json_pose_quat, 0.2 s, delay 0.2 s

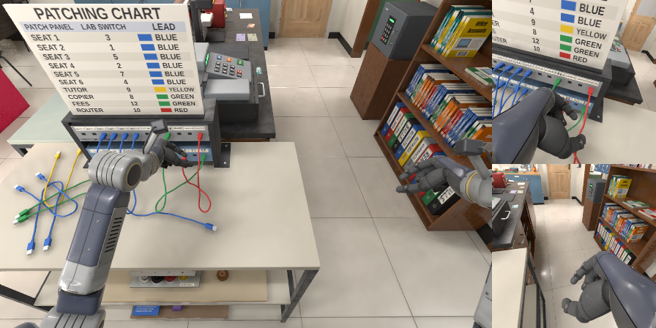R 458 -372 1058, 28 45 -85, 85 -53 0, 15, tips 15 25 124, 15 68 125, 6 43 74, -10 40 66, -22 39 59. L 568 165 1025, 34 -58 -74, -84 -54 3, 15, tips 15 -26 124, 15 -68 126, 7 -44 74, -10 -40 66, -21 -39 59. Base. Head 0 47. Camera 113 -1 1494, 68 0 -73, 0 -100 0
{"right": {"position": [0.458, -0.372, 1.058], "rotation": [0.134, -0.841, -0.464, -0.243], "gripper": 0.015, "thumb": [0.015, 0.025, 0.124], "index": [0.015, 0.068, 0.125], "middle": [0.006, 0.043, 0.074], "ring": [-0.010, 0.040, 0.066], "little": [-0.022, 0.039, 0.059]}, "left": {"position": [0.568, 0.165, 1.025], "rotation": [0.187, 0.821, -0.441, 0.310], "gripper": 0.015, "thumb": [0.015, -0.026, 0.124], "index": [0.015, -0.068, 0.126], "middle": [0.007, -0.044, 0.074], "ring": [-0.010, -0.040, 0.066], "little": [-0.021, -0.039, 0.059]}, "base": [0.000, 0.000, 0.000], "head": [-0.001, 0.820]}

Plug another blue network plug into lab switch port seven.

{"right": {"thumb": [0.016, 0.025, 0.124], "index": [0.015, 0.067, 0.125], "little": [-0.021, 0.039, 0.059]}, "left": {"position": [0.549, 0.167, 1.018], "rotation": [0.218, 0.769, -0.523, 0.295]}, "head": [-0.004, 0.819]}
